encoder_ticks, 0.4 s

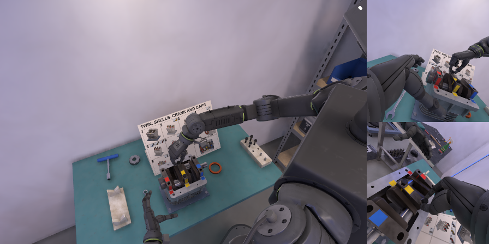R joints 45 19 -67 82 61 -54 -23, 494 35 227, 0 0 -100, 29 96 0, 7, tips 13 27 104, 13 53 105, 6 38 58, -8 34 52, -18 33 48. L joints 37 63 -97 89 56 42 66, 416 206 227, 13 -92 -36, -98 -7 -20, 81, tips 12 25 95, 18 -104 95, 3 -104 96, -10 -104 93, -24 -101 75. Torso joints 937. Base. Camera 137 363 976, 48 -50 -72, -75 -66 -4
2557,2266,1289,2980,2744,1439,1782,7,13,27,104,13,53,105,6,38,58,-8,34,52,-18,33,48,2464,2761,940,3066,2687,2531,2804,81,12,25,95,18,-104,95,3,-104,96,-10,-104,93,-24,-101,75,937,0,0,2048

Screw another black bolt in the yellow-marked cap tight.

2557,2266,1289,2980,2744,1439,1782,2,0,30,105,24,50,105,6,38,58,-8,34,51,-18,33,48,2464,2760,940,3065,2687,2531,2805,81,13,26,94,18,-104,95,4,-105,96,-10,-105,93,-24,-100,76,937,0,0,2048
